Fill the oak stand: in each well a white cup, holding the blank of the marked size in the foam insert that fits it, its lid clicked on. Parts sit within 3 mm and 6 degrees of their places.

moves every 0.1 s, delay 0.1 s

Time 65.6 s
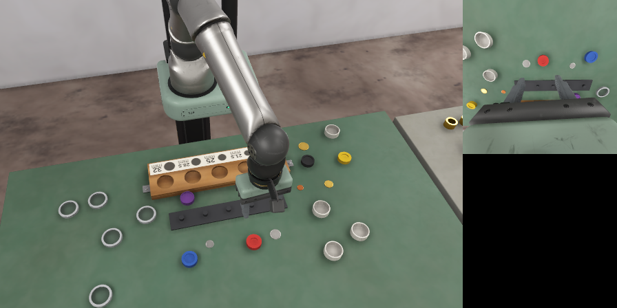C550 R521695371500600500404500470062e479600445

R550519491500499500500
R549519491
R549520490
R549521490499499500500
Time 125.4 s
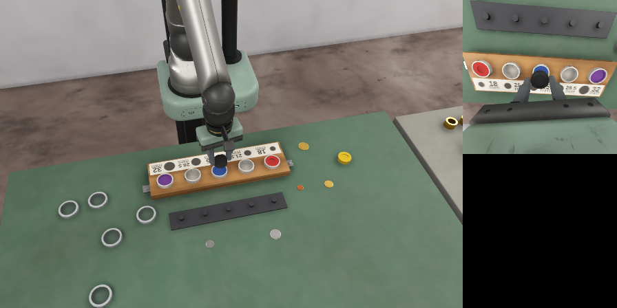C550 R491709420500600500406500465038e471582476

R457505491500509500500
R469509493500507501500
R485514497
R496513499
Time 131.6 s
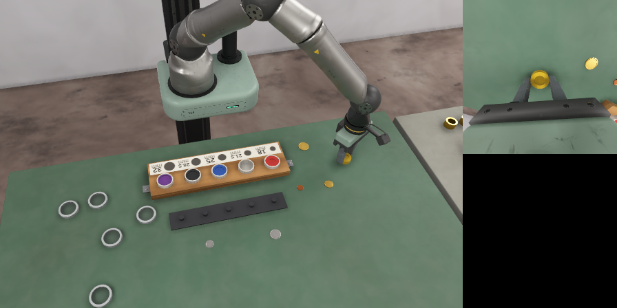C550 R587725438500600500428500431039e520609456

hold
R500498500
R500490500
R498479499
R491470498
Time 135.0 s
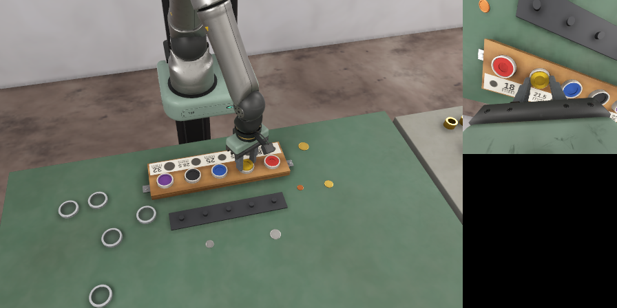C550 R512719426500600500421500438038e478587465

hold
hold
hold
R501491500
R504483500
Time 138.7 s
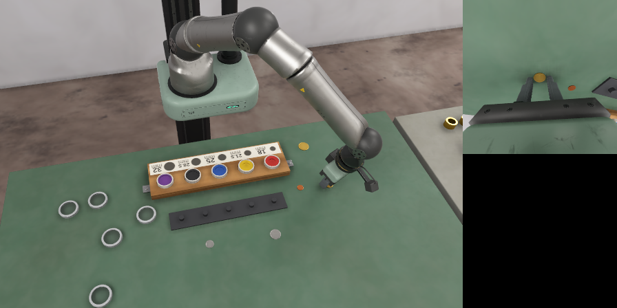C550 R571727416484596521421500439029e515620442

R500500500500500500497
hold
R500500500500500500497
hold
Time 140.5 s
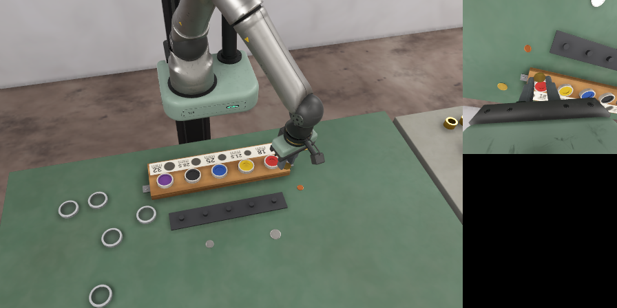C550 R536710419492599511415499447023e489593457

R450499504496504498500
R450499504496503498500
R450501504496503498500
R451502504496504498500
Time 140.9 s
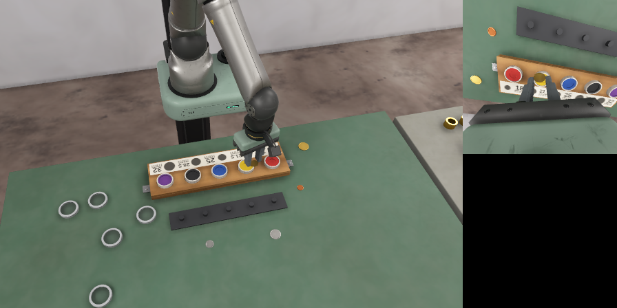C550 R514710421496600505412499452023e478585467

R457505504497503498500
R465508503498503498500
R479513502
R493515501
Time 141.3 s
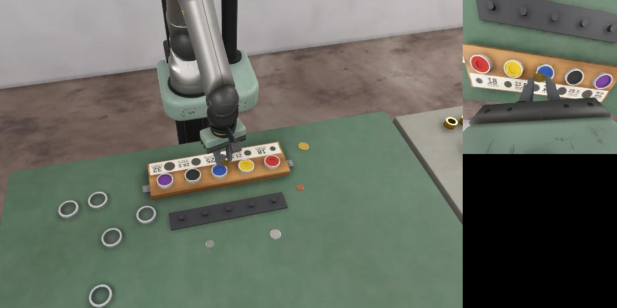C550 R495712423500600501410501457023e471582473

R499510500
hold
R500500500499500500500
hold
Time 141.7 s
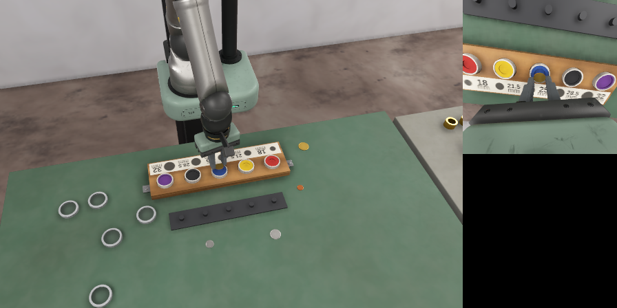C550 R493716423500600501410500457023e471584470

hold
R500504498
R501507497
R501507498
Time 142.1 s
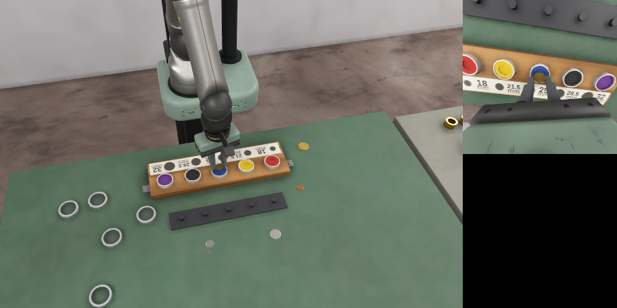C550 R493717423500600500410500457023e471584470

R500505501
R499503502
hold
R499500501
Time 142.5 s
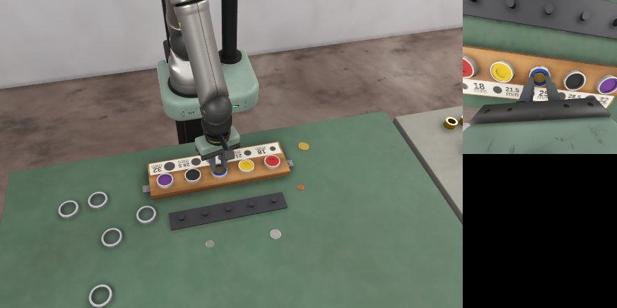C550 R493719423500600500410500457023e471585468

R499500501500500500510
R500500500500500500507
hold
R502498497
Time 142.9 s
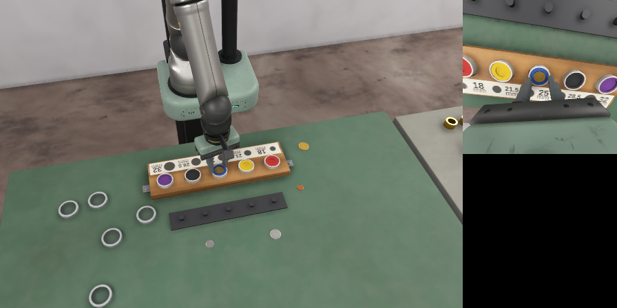C550 R493719423500600500410500457030e471585468

R503497495500500500470
R503498496
hold
R500500500
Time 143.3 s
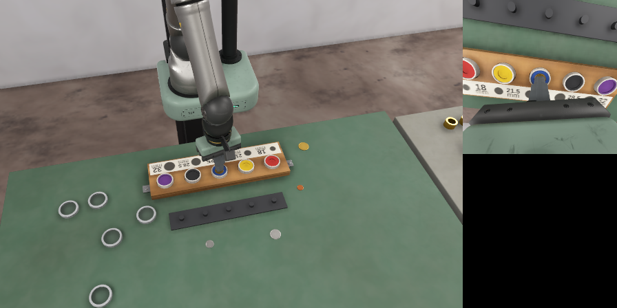C550 R493719421500600500410500457000e472585467

hold
R500502500
R500504500
R500504500
R500504500
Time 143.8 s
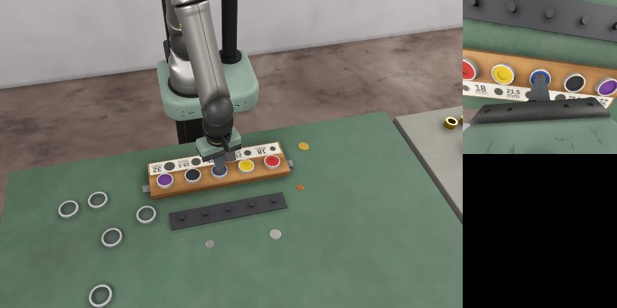C550 R494719421500600500410500457000e472585467

hold
hold
R500491500
R502482497
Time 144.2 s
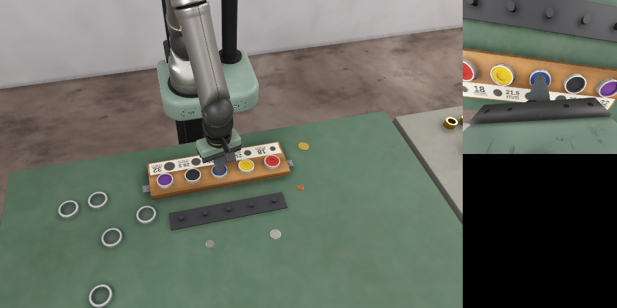C550 R494720421500600500410500457000e472586466

R510480487499500500500
R519485475497500499540e500501497
R527491466496500498540
R530496462495500497540
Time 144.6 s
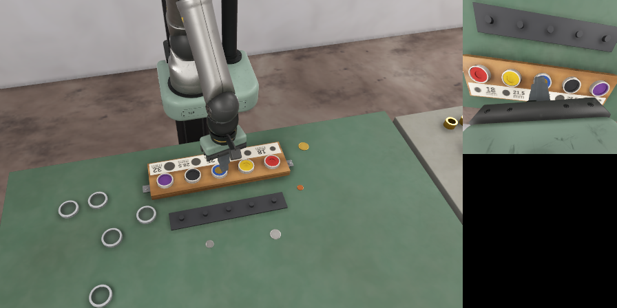C550 R498713415501600498410500457003e472584469

R532499460494500497510
R531499460494500497500
R531500460495500497500
R532501460495500498500
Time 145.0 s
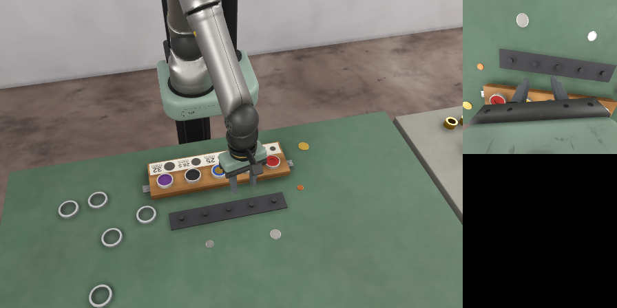C550 R512711398505599490410500457044e476589459

R532502460494500498500
R531505462494500497500
R525511467495500497500
R519517474496500498500
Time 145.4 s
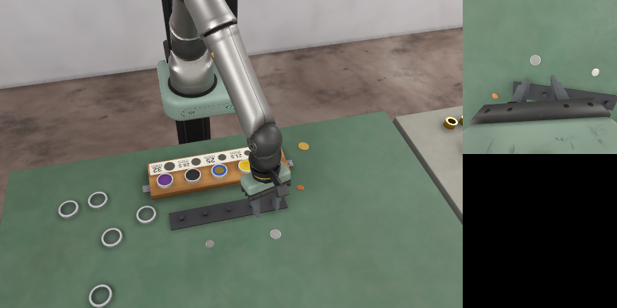C550 R526713380508598482410500457044e483597449

R512519485497500499500
R505517494
R501509499
hold
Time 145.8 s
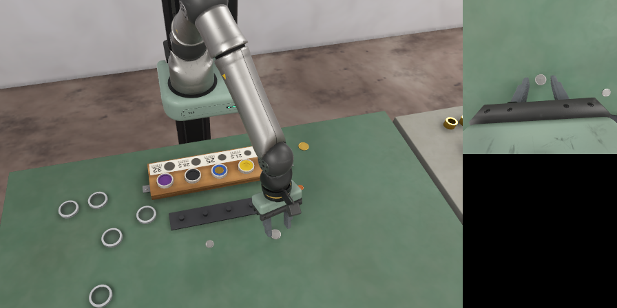C550 R532720373510597479410500457044e487604442

R500500500
hold
R500502500
R499509500
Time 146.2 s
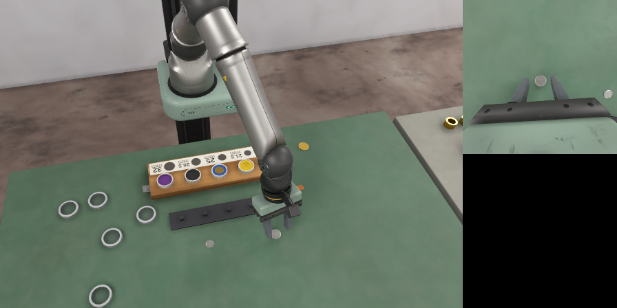C550 R532721373510597479410500457044e488605442

R499516500500500500497
R500514500
R500508500
R500504500500500500497
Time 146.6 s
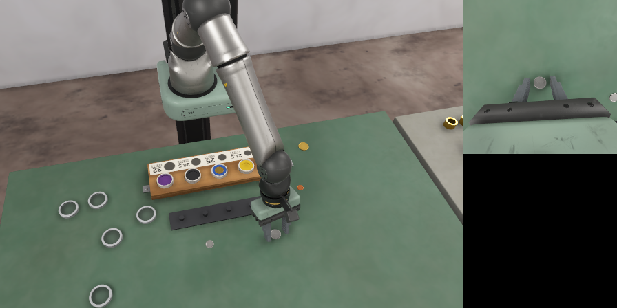C550 R531726373510597479410500457041e489607440

R500503500
hold
R500501500500500500497
hold
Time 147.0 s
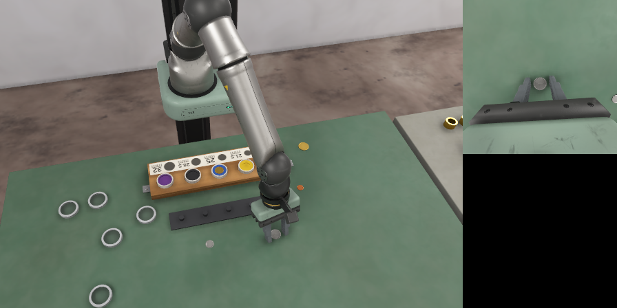C550 R531727373510597478410500457038e489607440

R500501500500500500497
hold
R500501500500500500497
hold
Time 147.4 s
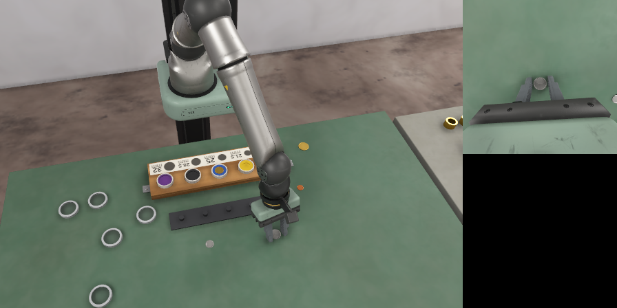C550 R531727373510597478410500457032e489607440

R500501500500500500497
hold
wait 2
R500491500500500500490
R499480501500500500490
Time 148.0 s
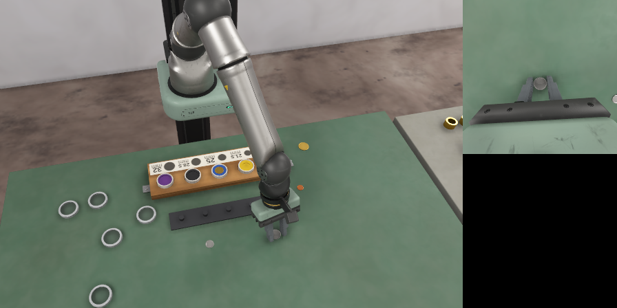C550 R531727373510597479410500457027e489607440

R493470505501501500490
R486466510503502501500
R475472519504503502500
R465481526505504502500
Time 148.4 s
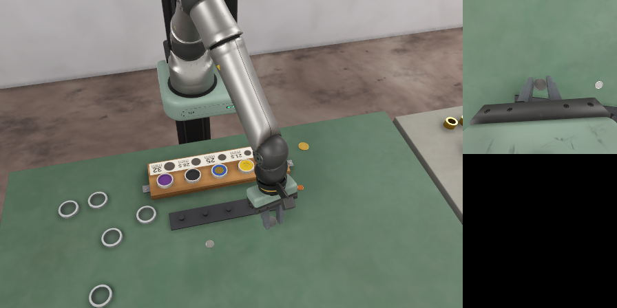C550 R527714376509598481409500459027e485601446

R460490530505505501500
R458497531505505502500
R458500531505504502500
R458500531505504502500
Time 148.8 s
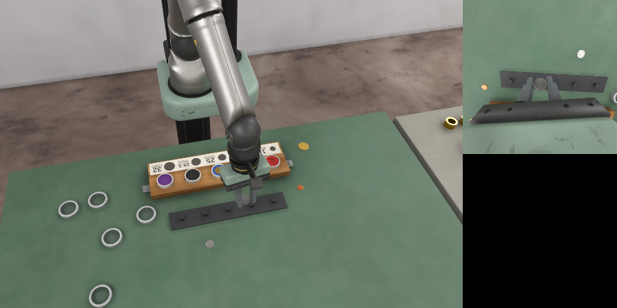C550 R509710389505599487406500465027e477592456

R457500531505504502500
R458500532505504502500
R458501532505504502500
R459502530505505502500
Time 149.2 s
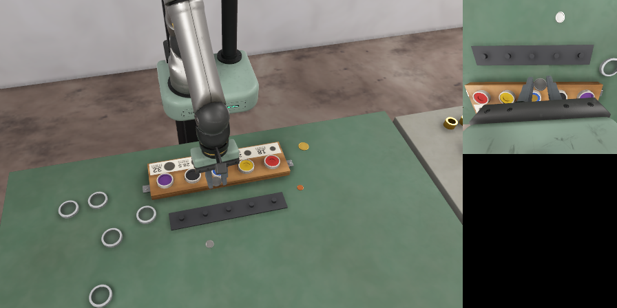C550 R490710404502600494404500471027e470586465

R463505527505504502500
R471509522504503501500
R483513513
R493515505
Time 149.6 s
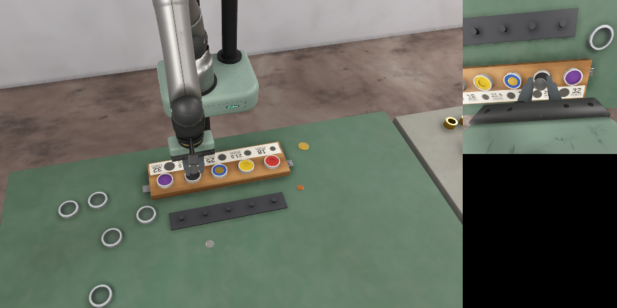C550 R476713414501600499403500477027e465584471

R498510501e496504492
Re496502496
R500500500
hold
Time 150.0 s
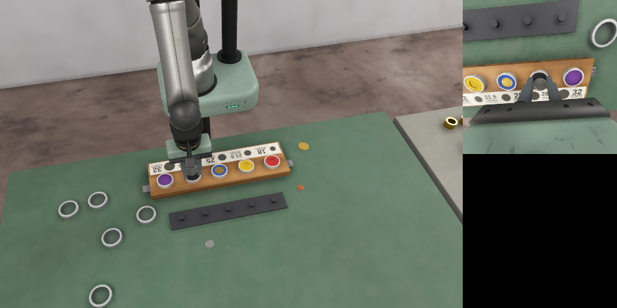C550 R475716415500600500403500477027e464585468

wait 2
R500503500
R501507500
R501507500
R500505500
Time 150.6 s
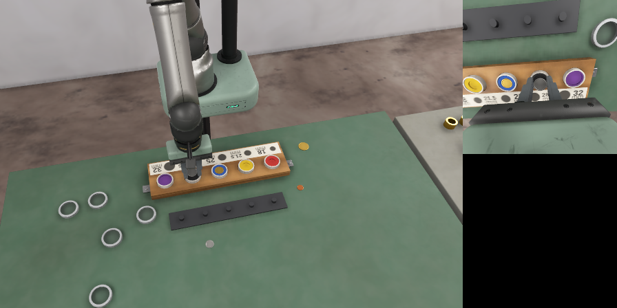C550 R475718415500600500403500477027e464585466

R500503499
R501501498
hold
R500500499500500500510
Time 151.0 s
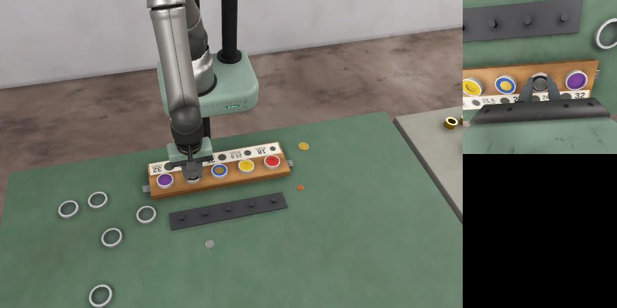C550 R475719415500600500403500477027e464586465

R500500500500500500507
R500500500
hold
R499500500
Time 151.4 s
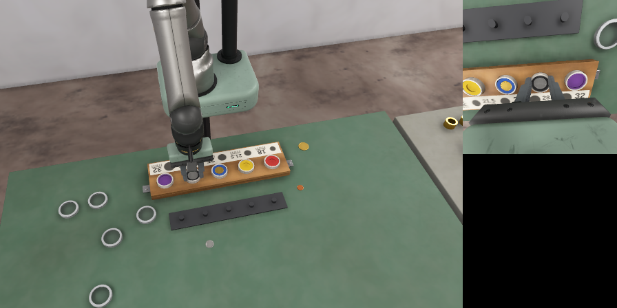C550 R475719415500600500403500477034e464586465

R499498504
R498497508
R499498506
hold
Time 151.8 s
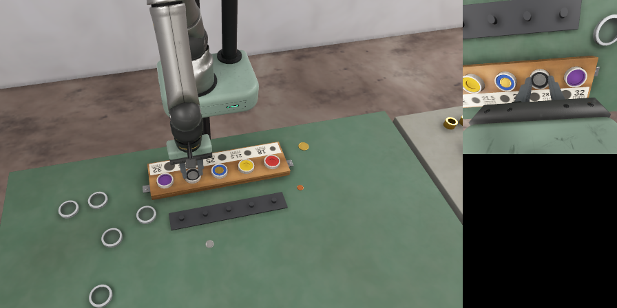C550 R475719417500600500403500477034e464585467

hold
R500500500500500500466
hold
hold
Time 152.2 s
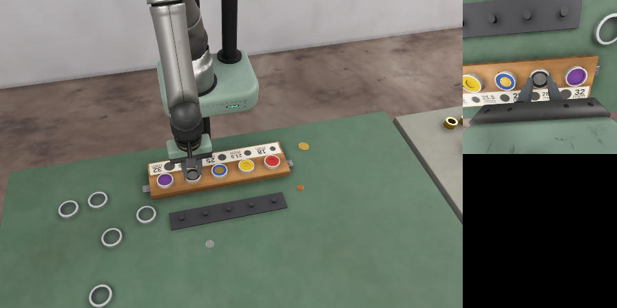C550 R475719417500600500403500477013e464585467

hold
R500501500
R500503500
R500504500
R500504500
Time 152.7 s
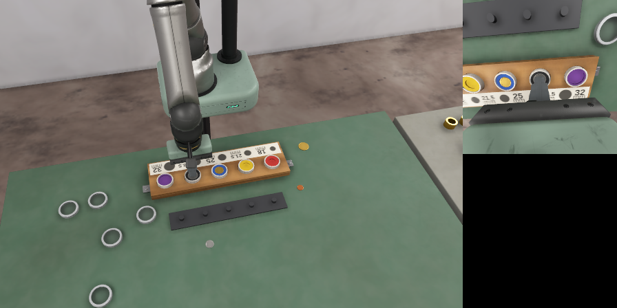C550 R475719417500600500403500477000e464585466

R500503500
hold
hold
R500490499
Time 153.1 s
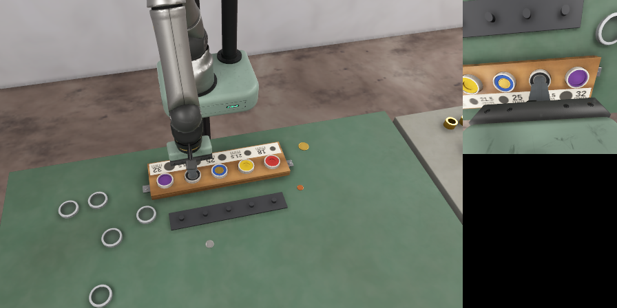C550 R475720417500600500403500477000e464586465

R501481496
R505480483498500500500
R509485467495500499538
R512492456493500498500
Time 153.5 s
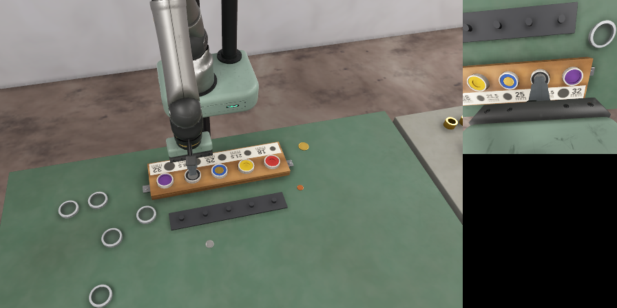C550 R476714413500600498403500477000e464584469

R513496451492500498500
R514499449491500498500
R514500449490500498500
R513502449490500498500
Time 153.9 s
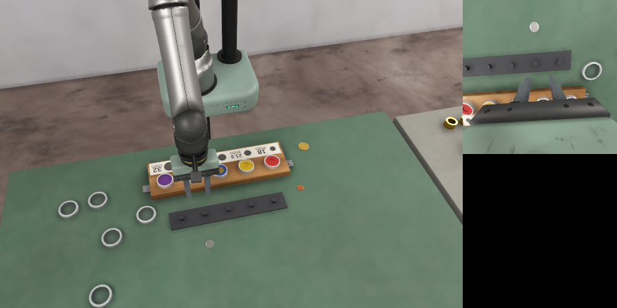C550 R481712392503599487403500477038e465588461

R513505449491500498500
R512511457492500498500
R509517467493500498500
R505519480
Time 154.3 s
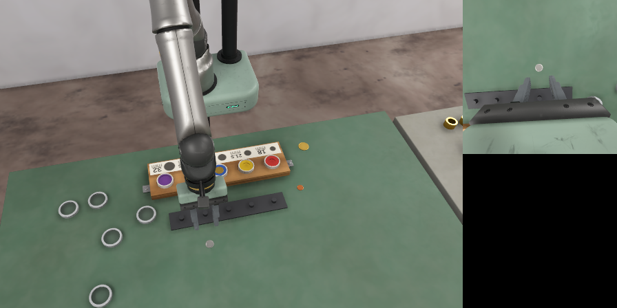C550 R487714371506596474403500477038e467595450

R502517491
R501510498499500500500
hold
hold
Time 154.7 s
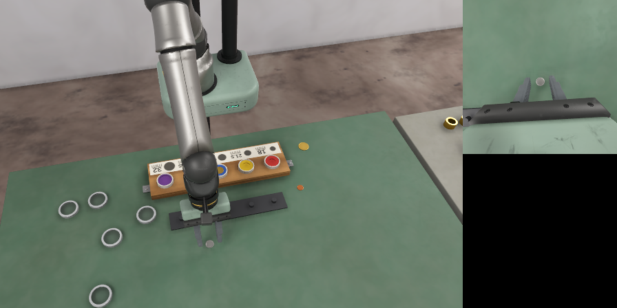C550 R489721365507595471403500477038e468600444

hold
R499508501
R499516501500500500497
R500514500
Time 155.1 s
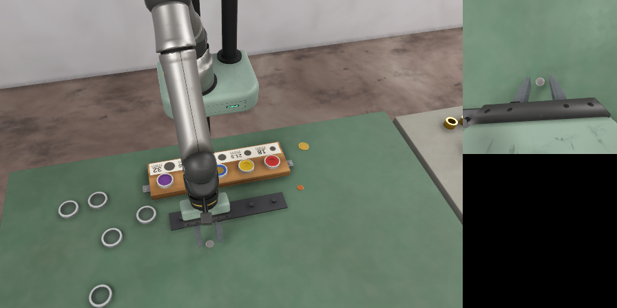C550 R488722366507595470403500477038e469601443

R501508500
R501504501500500500497
R500503500
hold
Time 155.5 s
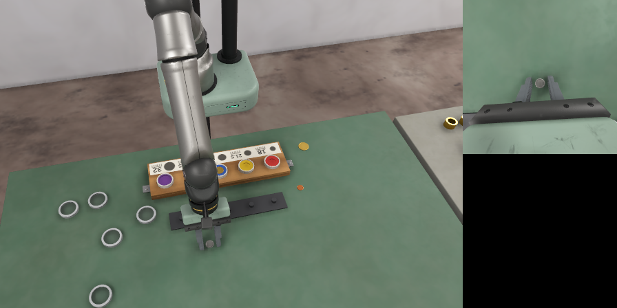C550 R488727366507595471403500477032e469603441

R499500500500500500497
hold
R500500500500500500497
hold
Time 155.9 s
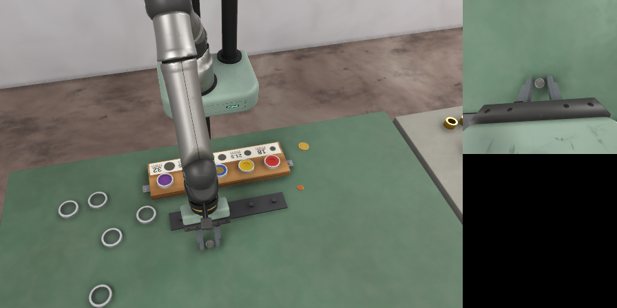C550 R488727366507595471403500477029e469603441

R501500500500500500497
hold
R500500500500500500497
hold
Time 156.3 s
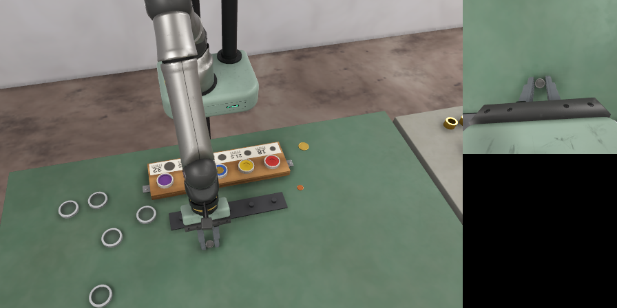C550 R488727366507595471403500477023e469603441

R500500500500500500497
R500500500
hold
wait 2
R500491500500500500490
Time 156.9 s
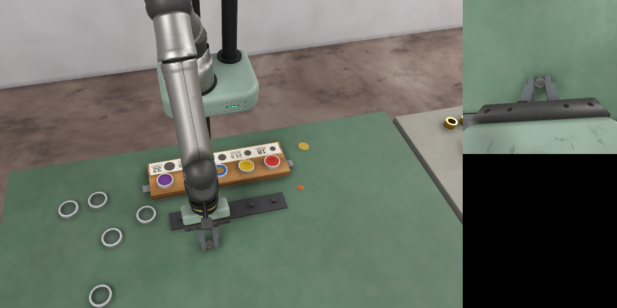C550 R488727366507595471403500477020e469603441

R500481501500500500490
R502472506501499501490
R506469513504499501500
R511472524505499501500
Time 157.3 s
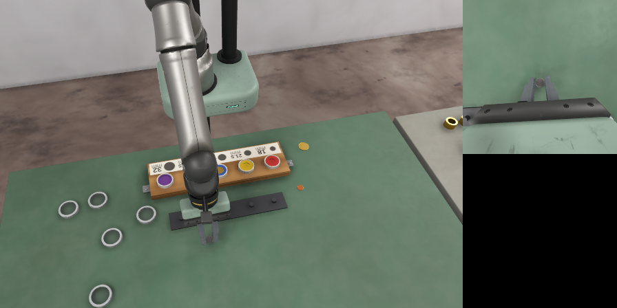C550 R489719367507596471403500476020e469599445

R515479535506499502500
R518489542506499502500
R518496543506498501500
R518499544507498501500
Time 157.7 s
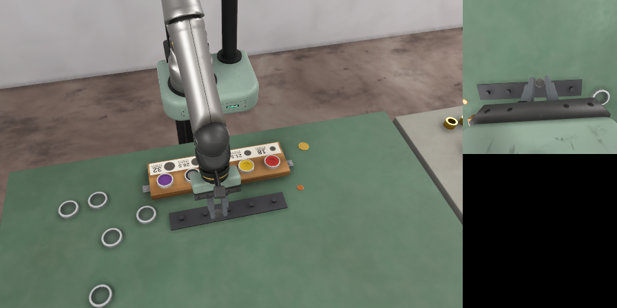C550 R495710381505598479403499475020e472591456

R519500544507499502500e505491517
R519500544506499502500
R518500544506498502500
R519501544507498502500
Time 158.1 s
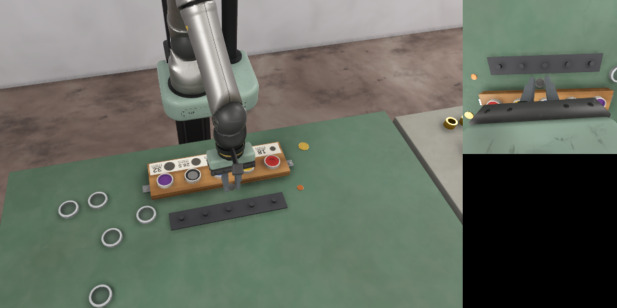C550 R503710401503599488404499473020e474586465

R518503543507499501500
R516506538506499501500
R513509531505499501500
R508513517
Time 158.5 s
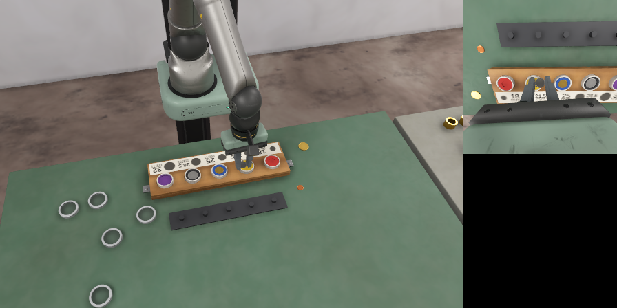C550 R511711420500600498405500470020e478584470

R503515506
R500510501
hold
hold
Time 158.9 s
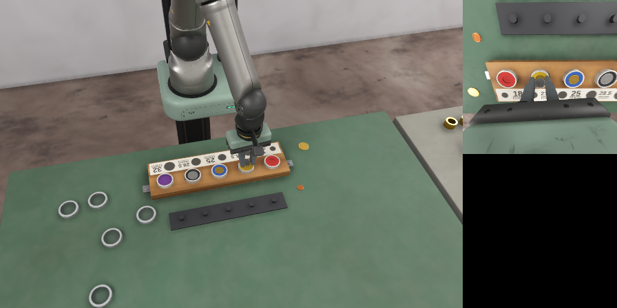C550 R513716424500600500405500470020e480585468

hold
R500504500
R500507500
R500508500
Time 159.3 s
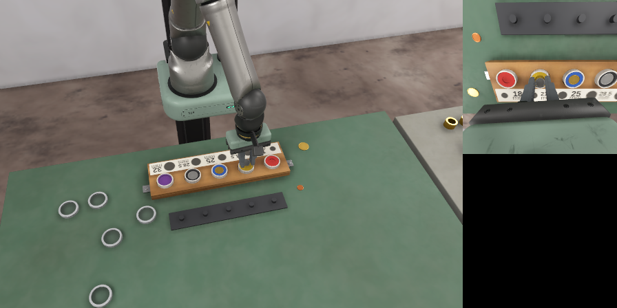C550 R513717424500600500405500470020e480586467

R500505500
R501502498
R501501497
hold
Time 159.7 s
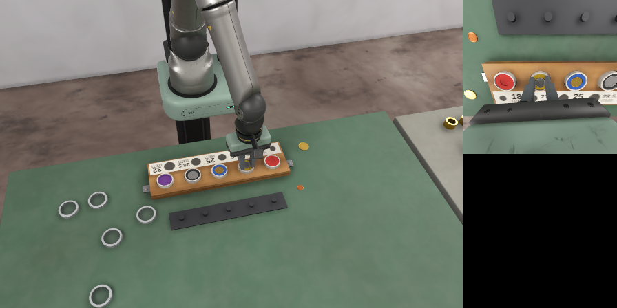C550 R513719424500600500405500470020e481587465

R500500499500500500510
R500500499500500500507
R500500501
R499499504
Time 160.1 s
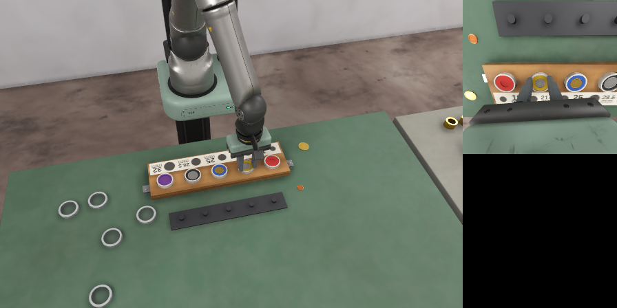C550 R513719423500600500405500470027e481587465

R498497506
R498498504
hold
R500500500
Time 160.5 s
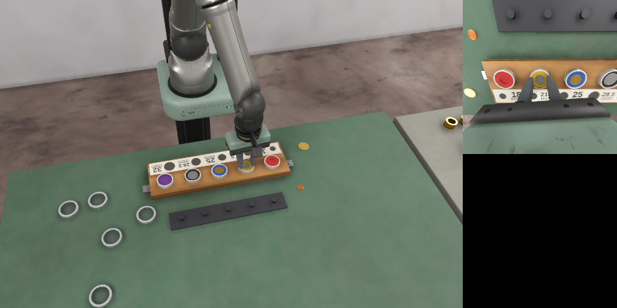C550 R513719425500600500405500470027e481586467

R500499500500500500473
hold
hold
hold
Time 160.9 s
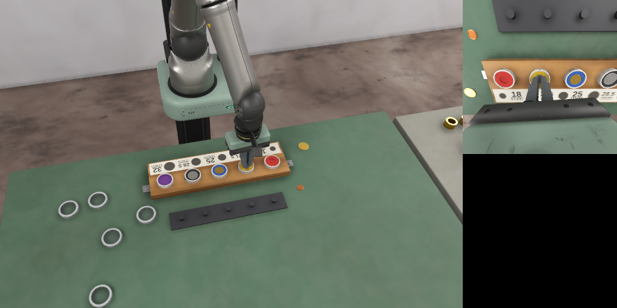C550 R513719425500600500405500470000e481586467

R500501500
R500503500
R500504500
R500504500
